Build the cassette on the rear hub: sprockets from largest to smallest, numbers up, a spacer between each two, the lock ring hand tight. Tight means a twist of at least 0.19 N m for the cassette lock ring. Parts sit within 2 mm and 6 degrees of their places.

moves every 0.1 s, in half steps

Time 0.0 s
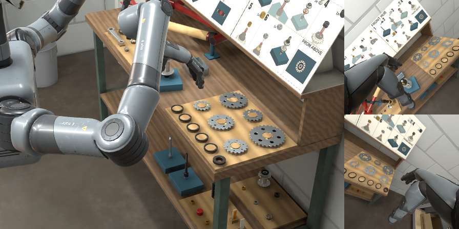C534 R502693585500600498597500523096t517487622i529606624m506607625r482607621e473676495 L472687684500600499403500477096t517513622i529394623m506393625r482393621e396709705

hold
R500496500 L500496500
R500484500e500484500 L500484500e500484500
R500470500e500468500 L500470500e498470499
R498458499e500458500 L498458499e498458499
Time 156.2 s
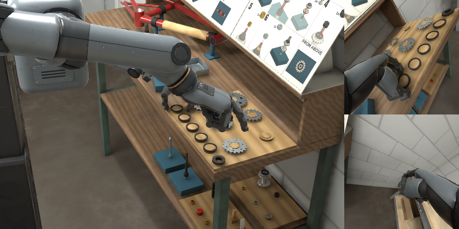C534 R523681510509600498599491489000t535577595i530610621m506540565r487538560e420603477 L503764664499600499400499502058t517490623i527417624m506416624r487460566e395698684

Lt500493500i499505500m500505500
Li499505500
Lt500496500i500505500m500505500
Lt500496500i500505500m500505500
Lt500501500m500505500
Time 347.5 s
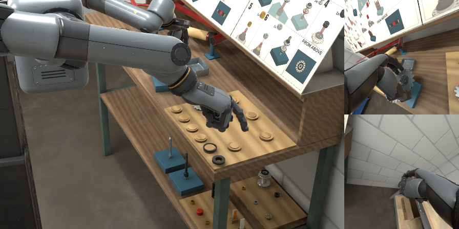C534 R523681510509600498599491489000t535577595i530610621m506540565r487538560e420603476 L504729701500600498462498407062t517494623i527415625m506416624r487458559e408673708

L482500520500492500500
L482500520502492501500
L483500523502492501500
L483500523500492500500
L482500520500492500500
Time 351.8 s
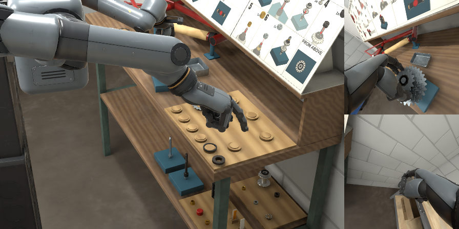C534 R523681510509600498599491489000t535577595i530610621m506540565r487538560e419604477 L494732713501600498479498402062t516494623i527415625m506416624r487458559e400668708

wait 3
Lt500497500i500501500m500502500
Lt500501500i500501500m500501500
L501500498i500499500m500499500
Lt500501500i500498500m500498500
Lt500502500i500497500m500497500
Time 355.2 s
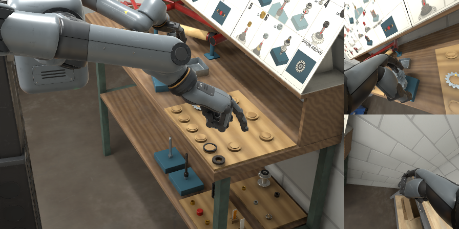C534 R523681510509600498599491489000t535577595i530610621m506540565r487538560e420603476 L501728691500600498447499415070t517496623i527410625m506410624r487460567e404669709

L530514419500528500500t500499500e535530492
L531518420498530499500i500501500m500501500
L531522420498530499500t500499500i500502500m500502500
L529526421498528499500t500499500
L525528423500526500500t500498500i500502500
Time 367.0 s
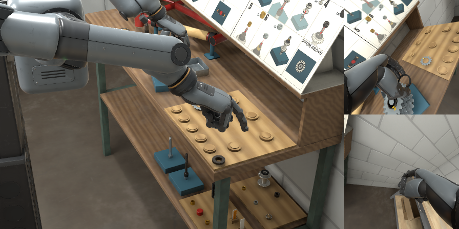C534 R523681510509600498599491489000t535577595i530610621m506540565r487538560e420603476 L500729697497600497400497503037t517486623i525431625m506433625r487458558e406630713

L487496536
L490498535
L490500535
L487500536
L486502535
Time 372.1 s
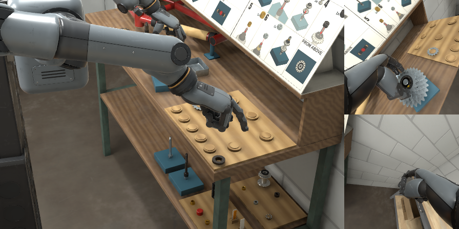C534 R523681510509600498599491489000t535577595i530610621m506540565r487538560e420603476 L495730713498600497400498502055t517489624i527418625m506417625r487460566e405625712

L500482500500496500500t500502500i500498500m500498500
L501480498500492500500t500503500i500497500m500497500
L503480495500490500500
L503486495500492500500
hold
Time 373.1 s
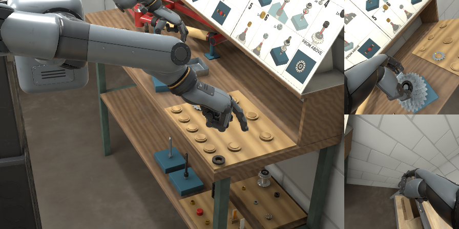C534 R523681510509600498599491489000t535577595i530610621m506540565r487538560e420603476 L497726709498600496401497485061t517492624i527414625m506414625r487460566e404623711

L517502473501472498500
L519502469501470498500
L519502469500468500500
L519502469500468500500
L521502470502468501500
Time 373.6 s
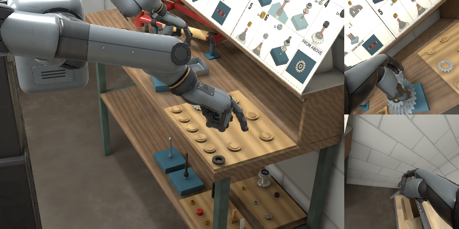C534 R523681510509600498599491489000t535577595i530610621m506540565r487538560e420603476 L503726701499600496410498456061t517492624i527414625m506414625r487460566e406630713

L521502470502468501500
L519502469500468500500e525542508
L519504469501468498500
L519510469503468499500
L518516471502468501500t500501500i500499500m500499500
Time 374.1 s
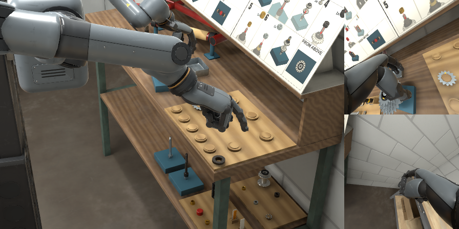C534 R523681510509600498599491489000t535577595i530610621m506540565r487538560e420602476 L508728693501600497428498431061t517492624i527414625m506414625r487460566e413643715

L520520472500468500500
L519526469500468500500
L521530470502468501500
L521532470502468501500e551564482
L521534470502468501500
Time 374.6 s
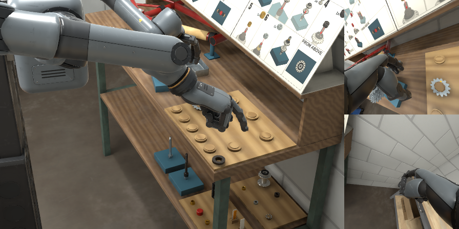C534 R523681510509600498599491489000t535577595i530610621m506540565r487538560e420603476 L513735685501600497450498414063t517493624i527414625m506413625r487460566e425662711

L522536468502468501500
L522536468500468500500
L522536468500468500500
L522534468502470501500
L522534468502470501500
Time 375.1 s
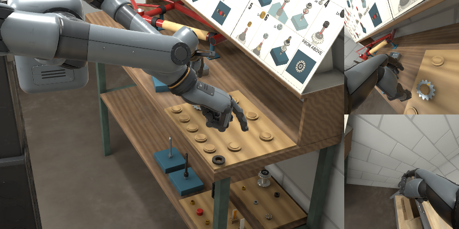C534 R523681510509600498599491489000t535577595i530610621m506540565r487538560e420603476 L520745676501600499481499402063t517493624i527414625m506413625r487460566e438677702

L522540468500468500500
L521544470500468500500e545536453
L517546473502472501500
L515544478503478499500
L510538485501484498500
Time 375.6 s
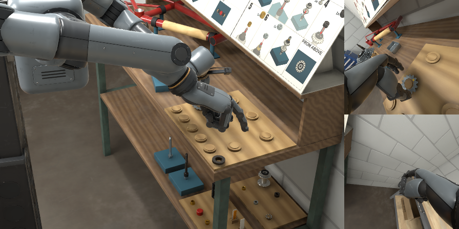C534 R523681510509600498599491489000t535577595i530610621m506540565r487538560e420603477 L524756669501600500505500400063t517493624i527414625m506413625r487460566e449687688

L506530492498488499500
L502516496
hold
L500500500
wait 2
L500504500
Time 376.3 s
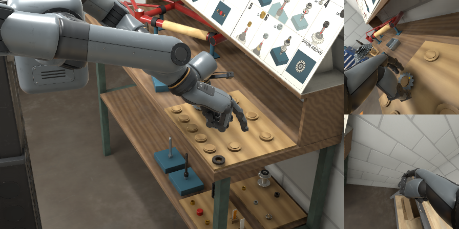C534 R523681510509600498599491489000t535577595i530610621m506540565r487538560e420603476 L525760668501600499510499401063t517493624i527414625m506413625r487460566e450689685

L499508502
L499512502502500501500
L499512502
L499510502
L498508499
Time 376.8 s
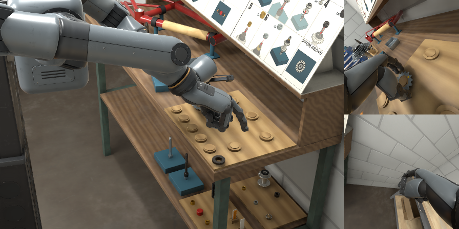C534 R523681510509600498599491489000t535577595i530610621m506540565r487538560e420603476 L525763669501600500510500401063t517493624i527414625m506413625r487460566e451690684

L498506499
hold
hold
Lt500498500i500502500m500503500
Lt500496500i500504500m500505500
hold
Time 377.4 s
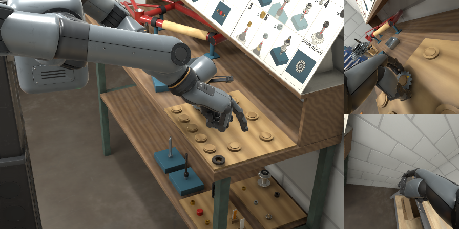C534 R523681510509600498599491489000t535577595i530610621m506540565r487538560e420603476 L525764668501600500510500401058t517491624i527416625m506417625r487460566e451690684

Lt500496500i500504500m500505500
Lt500496500i500504500m500505500
Lt500501500i500504500m500499500
Li500501500m500499500
Lt500496500m500502500
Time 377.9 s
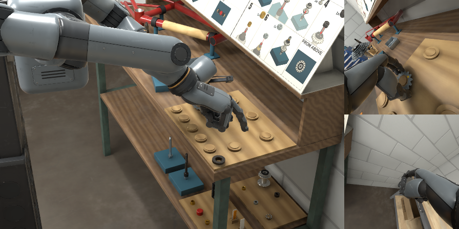C534 R523681510509600498599491489000t535577595i530610621m506540565r487538560e420603476 L525764668501600500510500401057t516491624i527419625m506418625r487460566e451690684

Lt501492500i500502500m500504500r500500497
Lt501493500
L499500502m500504499r500500497
Li500503499r500500497
L499500502r500500497
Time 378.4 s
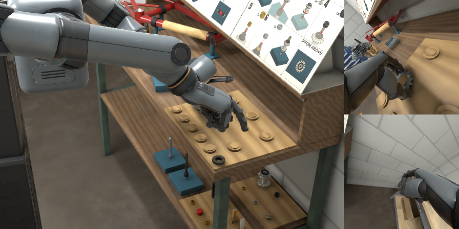C534 R523681510509600498599491489000t535577595i530610621m506540565r487538560e420603476 L525764669501600500510500401054t517490624i527419625m506419625r487460563e450690684

L499500502i500503500r500500497
L499498502
hold
L502496501t500494500r500499499
L502494501
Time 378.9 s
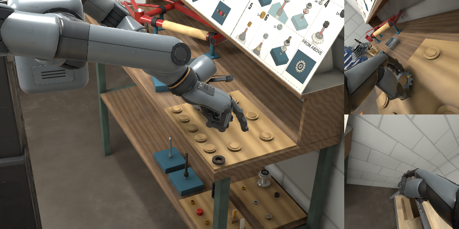C534 R523681510509600498599491489000t535577595i530610621m506540565r487538560e420603476 L525763669501600500510500401054t517490624i527419625m506420624r487459559e450690684

hold
L500496500
L500496500
hold
hold
hold
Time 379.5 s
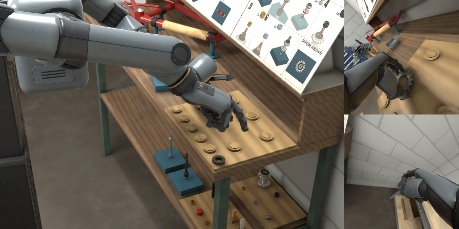C534 R523681510509600498599491489000t535577595i530610621m506540565r487538560e420603476 L525762669501600500510500401054t517490624i527419625m506420624r487459559e450690685

L500498500500504500500
L500496500500506500500
L499492502500510500500
L497490501500514500500
L497488501500518500500e493486519
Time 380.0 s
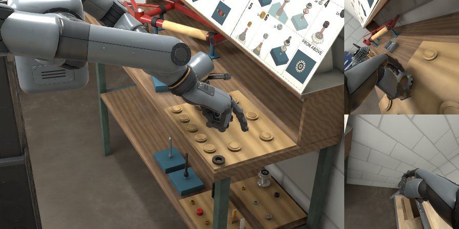C534 R523681510509600498599491489000t535577595i530610621m506540565r487538560e420603476 L525761669501600500503500400054t517490624i527419625m506420624r487459559e449689687

L497490501500518500500t499493500i500502500
L500492500500518500500
L500496500500518500500
L500498500498520499500
L497498501500520500500
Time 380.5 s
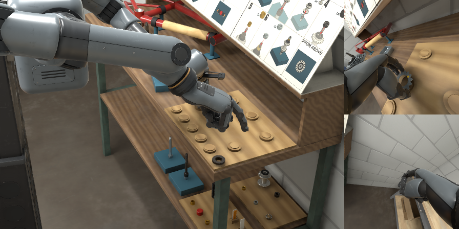C534 R523681510509600498599491489000t535577595i530610621m506540565r487538560e420603476 L524759669501600500483500401054t516490624i527419625m506419624r487459559e447686691

L500496500500518500500
L500496500500518500500
L500498500500518500500
L500498500500520500500e494484517
L500496500498520499500t501494500m500503500
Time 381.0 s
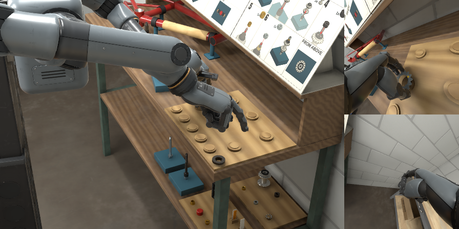C534 R523681510509600498599491489000t535577595i530610621m506540565r487538560e420603476 L524758669501600500465500406054t516490624i527419625m506419624r487459559e445683695

L499496502498518499500
L497498501500518500500
L498498499500518500500
L498500499500518500500
L499500502500518500500
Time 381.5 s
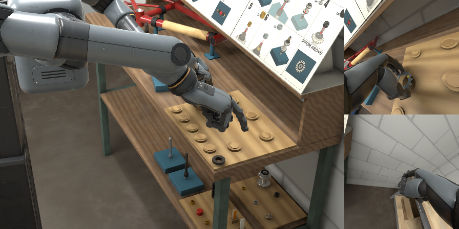C534 R523681510509600498599491489000t535577595i530610621m506540565r487538560e420603477 L524758669501600499450500414054t516490624i527419625m506419625r487459559e442680698

L499498502500520500500
L499498502500520500500
L499498502500518500500
L499498502498518499500
L499498502498518499500
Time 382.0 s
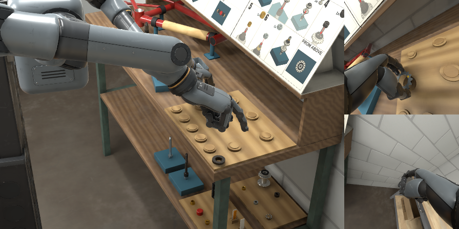C534 R523681510509600498599491489000t535577595i530610621m506540565r487538560e420603477 L524757670501600499436500423054t516490624i527419625m506419625r487459559e440677702

L497498501500520500500e495482511
L499498502500520500500
L499498502500518500500
L497500501500518500500
L498498499500518500500
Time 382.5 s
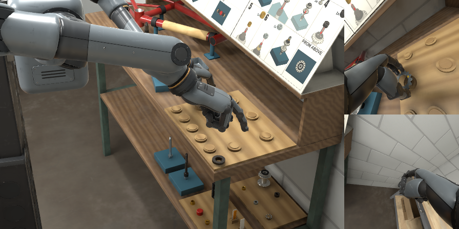C534 R523681510509600498599491489000t535577595i530610621m506540565r487538560e420603476 L523757670501600499422500437054t516490624i527419625m506419625r487459559e438673704

L499498502500518500500
L499498502498520499500
L499498502498520499500
L499500502500518500500
L498500499500518500500
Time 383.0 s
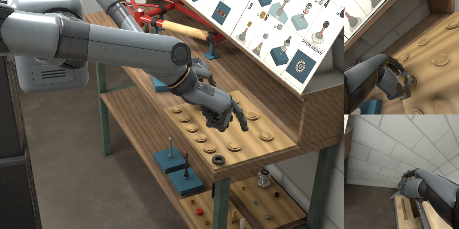C534 R523681510509600498599491489000t535577595i530610621m506540565r487538560e420603476 L523757670501600499412500452054t516490624i527419625m506419625r487459559e435670707

L497500501500518500500
L499498502500520500500
L499498502500520500500
L498500504500518500500e498482508
L496500503498518499500t502494499
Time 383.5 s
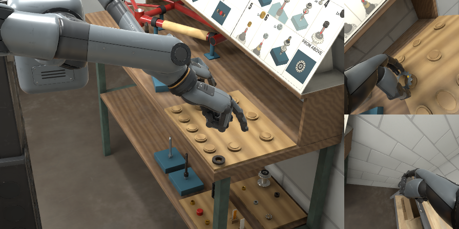C534 R523681510509600498599491489000t535577595i530610621m506540565r487538560e420603476 L522757671500600499405500469054t516490624i527419625m506419625r487459559e434666708

L497498501498518499500
L497500501500518500500
L499500502500520500500
L499500502500520500500
L497500501500516500500
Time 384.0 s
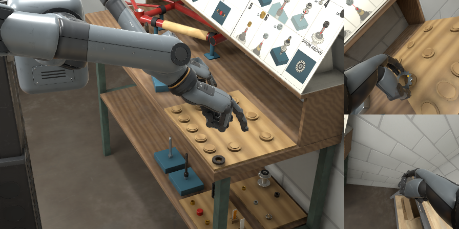C534 R523681510509600498599491489000t535577595i530610621m506540565r487538560e420603477 L522757671500600499401500487054t518489623i527419625m506419625r487459559e433663710

L497500501500514500500t499494500
L499500502500510500500
L500498500500506500500
L500498500500504500500
hold
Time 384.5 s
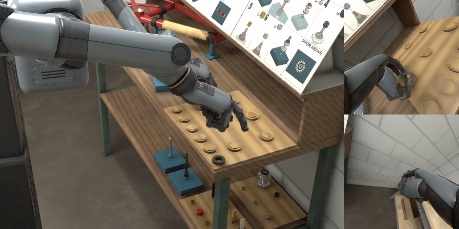C534 R523681510509600498599491489000t535577595i530610621m506540565r487538560e420603476 L521757671500600499400500494054t517489624i527419625m506419625r487459559e432662710

hold
L498496504500502500500
L496492505500506500500
L492488507500510500500
L490486511500512500500
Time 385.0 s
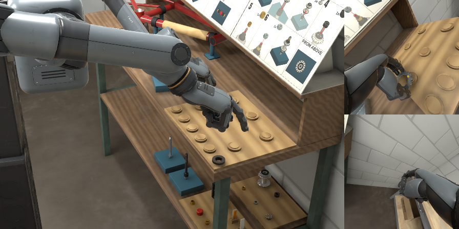C534 R523681510509600498599491489000t535577595i530610621m506540565r487538560e420603476 L520755673500600499400500499054t517489624i527419625m506419625r487459559e431660711

L490484515500512500500
L490482515500514500500
L491478514500516500500
L490478513497516501500
L489480515499516502500
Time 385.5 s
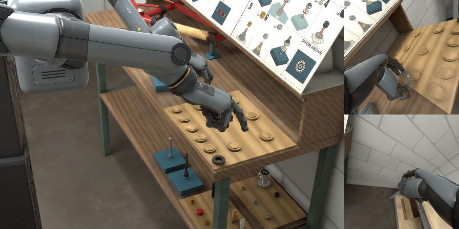C534 R523681510509600498599491489000t535577595i530610621m506540565r487538560e420603476 L518750677500600498401500513054t517489624i527419625m506419625r487459559e429652713

L492480516500516500500
L490482515500516500500
L489480515500516500500
L490478515500516500500
L489480515500516500500
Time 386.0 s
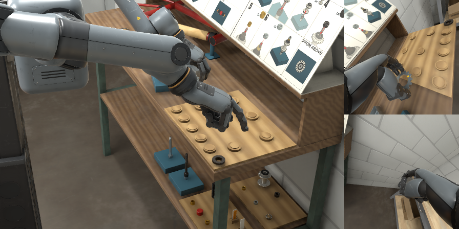C534 R523681510509600498599491489000t535577595i530610621m506540565r487538560e420603476 L515744681500600499404500529054t517489624i527419625m506419625r487459559e427643714

L489482515500516500500
L489482515499516502500
L489482515499516502500
L490482515500516500500
L490486515500516500500
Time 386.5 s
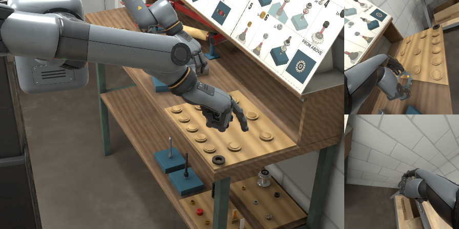C534 R523681510509600498599491489000t535577595i530610621m506540565r487538560e420603476 L512739685500600498410500543054t517489624i527419625m506419625r487459559e429633714

L490484517500514500500
L490484515500514500500
L490484515502516501500
L490482515502516501500e512472493
L490482517500516500500
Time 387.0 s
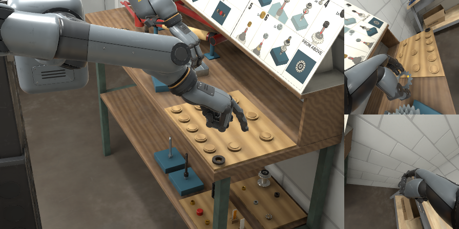C534 R523681510509600498599491489000t535577595i530610621m506540565r487538560e420603476 L510735689500600499416500555054t517489624i527419625m506419625r487459559e433623711

L488484516499516502500e496490498
L489486515499516502500
L489488515499516502500
L490488513500516500500
L490488513500516500500
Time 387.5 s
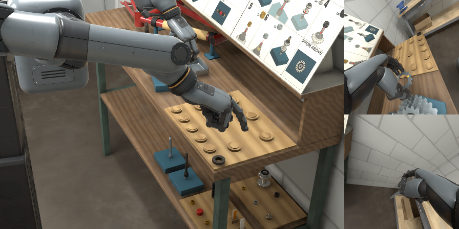C534 R523681510509600498599491489000t535577595i530610621m506540565r487538560e420603476 L506731694500600499427500568054t517489624i527419625m506419625r487459559e432620711

L488490516499514502500
L488492516499516502500e492506503
L490494517500516500500
L490498517500516500500
L491498514500516500500
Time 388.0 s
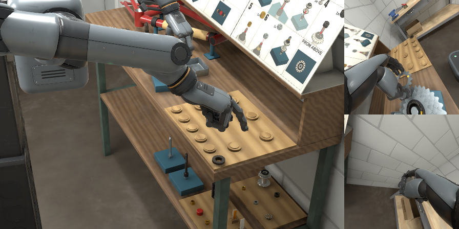C534 R523681510509600498599491489000t535577595i530610621m506540565r487538560e420603476 L504729699499600499438500578054t517489624i527419625m506419625r487459559e430621712

L490498513500516500500e497508501
L489498515500516500500
L488498516499514502500
L488500516500516500500e500508504
L488502516500516500500
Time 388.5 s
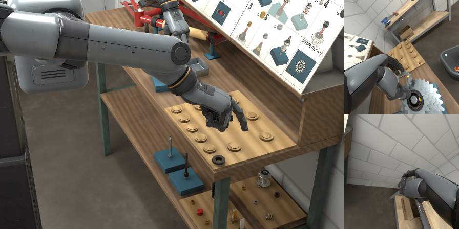C534 R523681510509600498599491489000t535577595i530610621m506540565r487538560e420603476 L500729703499600500450500587054t517489624i527419625m506419625r487459559e430623712

L488500516500516500500
L490500513500516500500e500510500
L489500515500516500500
L489498515499516502500
L490498515500516500500e501508503
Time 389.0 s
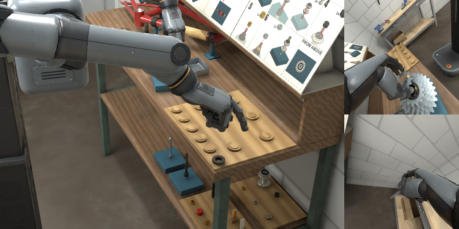C534 R523681510509600498599491489000t535577595i530610621m506540565r487538560e419604477 L498729707499600499464500593054t517489624i527419625m506419625r487459559e430625712

L490500515500514500500
L490500517500514500500
L489500515500516500500e502510501
L489500515500516500500
L490504513500514500500
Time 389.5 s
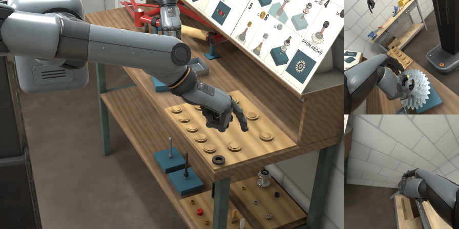C534 R523681510509600498599491489000t535577595i530610621m506540565r487538560e420603476 L495729712499600499478500597054t517489624i527419625m506419625r487459559e431627713

L493508510500512500500e506514501
L496510509501510503500
L497508505501506503500
hold
hold
hold
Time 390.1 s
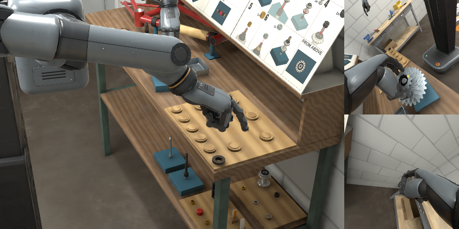C534 R523681510509600498599491489000t535577595i530610621m506540565r487538560e419604477 L494731713498600500484500599054t517489624i527419625m506419625r487459559e432630713

L497500501e492508503
L499502502
hold
L503502499
Le495508502
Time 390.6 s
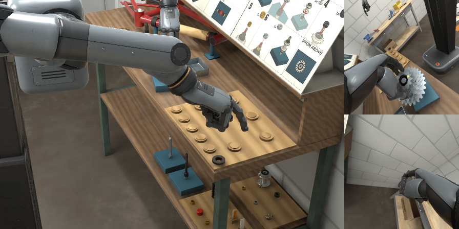C534 R523681510509600498599491489000t535577595i530610621m506540565r487538560e419604477 L494731713498600500484500599054t517489624i527419625m506419625r487459559e432631713

hold
Lt501495500i500504499m500505499
Lt501495500i500505499
hold
Li500503500m500505499
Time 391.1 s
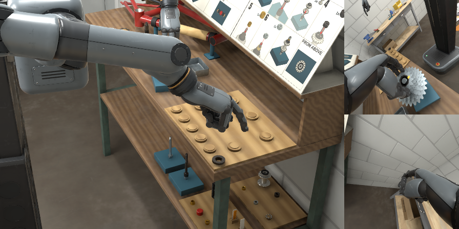C534 R523681510509600498599491489000t535577595i530610621m506540565r487538560e419603477 L494731713498600500484500599048t517486624i526421624m506421625r487459559e431632713

Lm500504499
Lt500498500i500501501m500502500r500500501
L498500504t500501500i500499500m500499500r500501505
L499498502t500508500i501492500m500492500r500501506
L499496502t500503500i500498500m500498500r500500506
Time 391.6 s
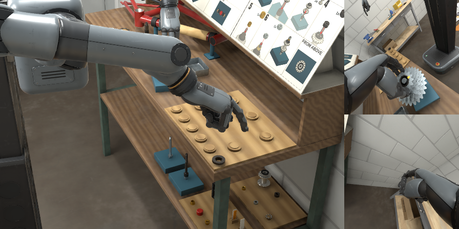C534 R523681510509600498599491489000t535577595i530610621m506540565r487538560e419603477 L494731713498600500484500599052t517487624i527419625m506418625r487460563e431632713

L500492500t500508500i501494500m500494500r500500503
L503486499t500506500i500496500m500496500
L503482499t500505500
L501482498
hold
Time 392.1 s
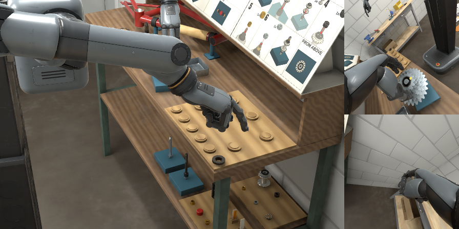C534 R523681510509600498599491489000t535577595i530610621m506540565r487538560e420603477 L494727713498600500484500599066t517495624i527412625m506412625r487460566e429630713

hold
hold
L503494488498496499500
L509490471498492499500
L516490457501486498500
